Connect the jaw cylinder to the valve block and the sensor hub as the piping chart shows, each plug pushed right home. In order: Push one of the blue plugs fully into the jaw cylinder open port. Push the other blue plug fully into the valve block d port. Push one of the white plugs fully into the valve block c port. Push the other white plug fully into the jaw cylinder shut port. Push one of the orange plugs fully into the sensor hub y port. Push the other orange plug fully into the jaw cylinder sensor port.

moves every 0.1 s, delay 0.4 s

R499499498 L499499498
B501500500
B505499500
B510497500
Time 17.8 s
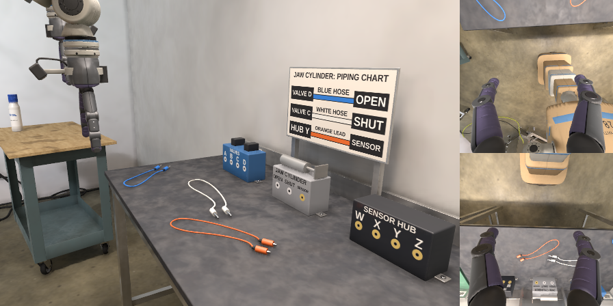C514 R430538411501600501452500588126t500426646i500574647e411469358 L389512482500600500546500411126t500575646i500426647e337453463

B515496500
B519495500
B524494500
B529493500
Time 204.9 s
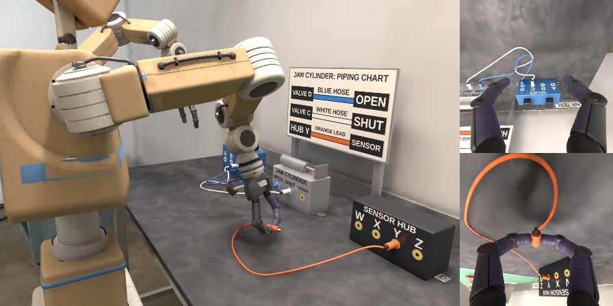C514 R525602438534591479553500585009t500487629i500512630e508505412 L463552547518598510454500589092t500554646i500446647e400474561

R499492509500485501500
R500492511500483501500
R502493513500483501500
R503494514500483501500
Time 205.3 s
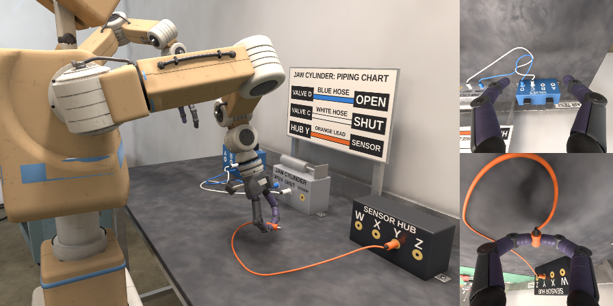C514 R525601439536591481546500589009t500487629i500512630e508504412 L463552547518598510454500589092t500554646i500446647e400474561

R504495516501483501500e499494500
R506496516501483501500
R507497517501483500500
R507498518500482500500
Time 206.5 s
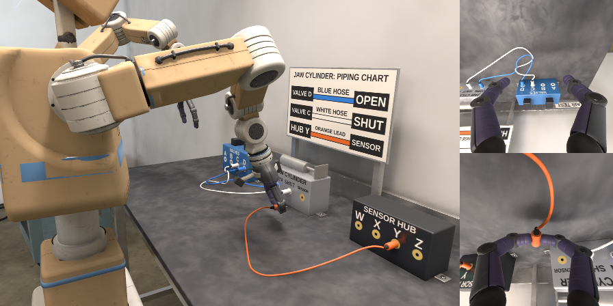C514 R532597461536593508475501597009t500487629i500512630e508501411 L463552547518598510454500589092t500554646i500446647e401474561

R517500517501492500500t500510494i500484490
R515500512t500511493i500482489
R512499508t500513492i500480487
R506499504t500509495i500485491
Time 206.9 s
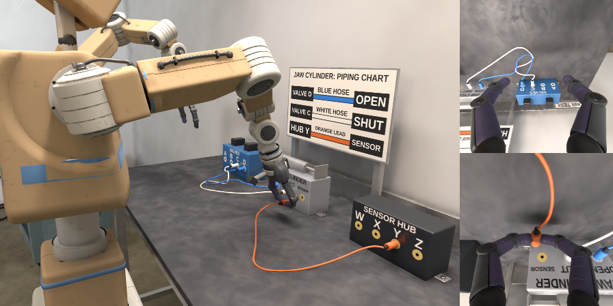C514 R539599473532594515455501589009t500487629i500512630e506505415 L463552547518598510454500589092t500554646i500446647e400474560

Rt500506497i500490495
hold
hold
hold
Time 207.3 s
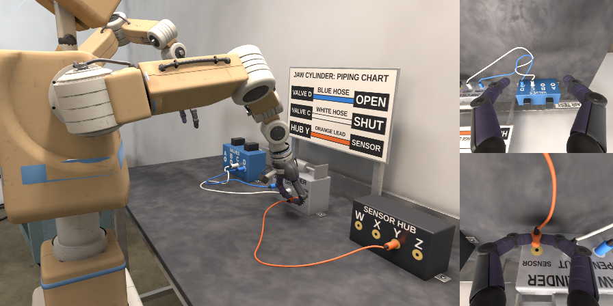C514 R545600478530594517451500587008t500487629i500512630e504508420 L463552547518598510454500589092t500554646i500446647e400474560

R500499499
R501499501500499500500
R501498502
R502498502
R502498500
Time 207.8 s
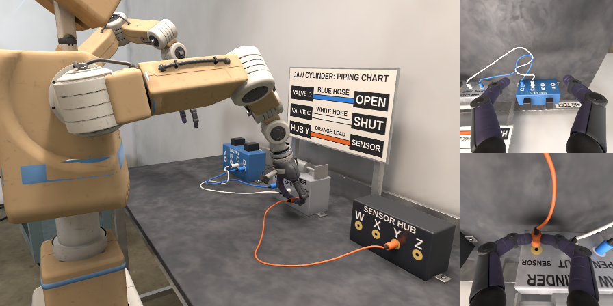C514 R545600479531593518451500587009t500487630i500512630e504509420 L463552547518598510454500589092t500554646i500446647e400474561

hold
hold
hold
hold
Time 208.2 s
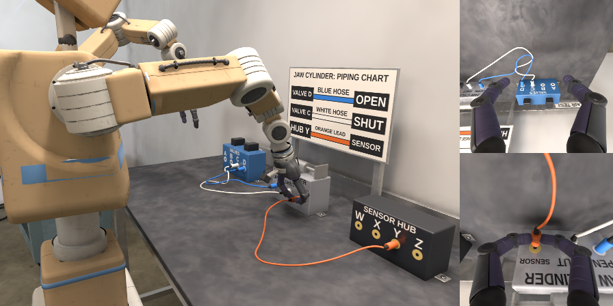C514 R546599480531594518450500587009t500487630i500512630e504509422 L463552547518598510454500589092t500554646i500446647e400474561

R499499499499500500500
hold
hold
hold
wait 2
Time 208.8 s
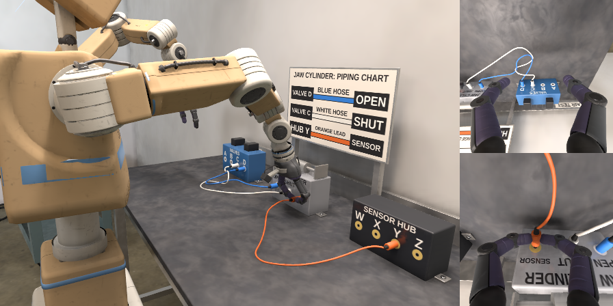C514 R547599480530594517450501586009t500487630i500512630e503510422 L463552547518598510454500589092t500554646i500446647e400474561

R499499497
hold
hold
hold
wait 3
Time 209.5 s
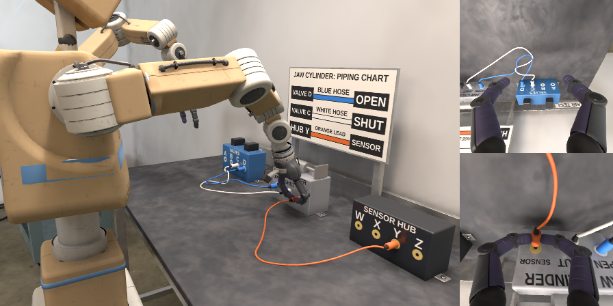C514 R547600480531594517450501587009t500487630i500512630e503510422 L463552547518598510454500589092t500554646i500446647e400474561

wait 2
R499498498501500499500
R499497499502500498500
hold
R500498499501501499500
R500499499
R501499499
R501499499
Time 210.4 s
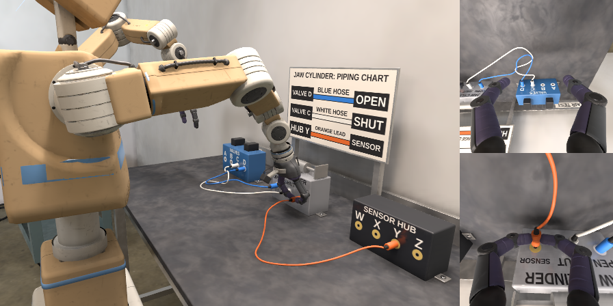C514 R547599480532593518450500586009t500487630i500512630e504509422 L463552547518598510454500589092t500554646i500446647e400474561

R501499499
hold
R501498500
Rt500508496i500487493
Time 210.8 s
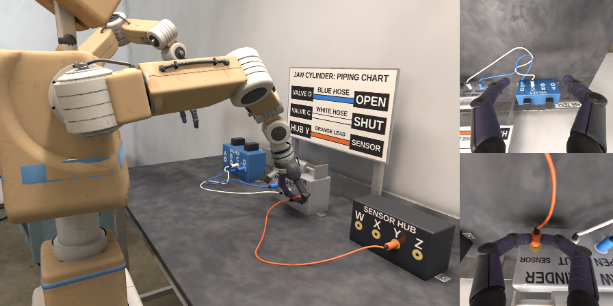C514 R547599480533593518451500587009t500487630i500512630e504509422 L463552547518598510454500589092t500554646i500446647e400474561

R501499500t500509495i500485491
R499499498t500511494i500483489
hold
hold
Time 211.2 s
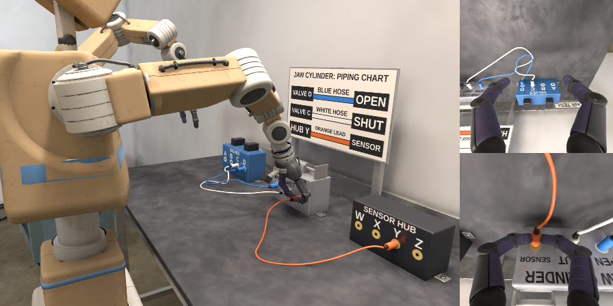C514 R547599480533593518451500587009t500487630i500512630e503510422 L463552547518598510454500589092t500554646i500446647e400474560

Rt500510494
hold
hold
Rt500506496i500488493
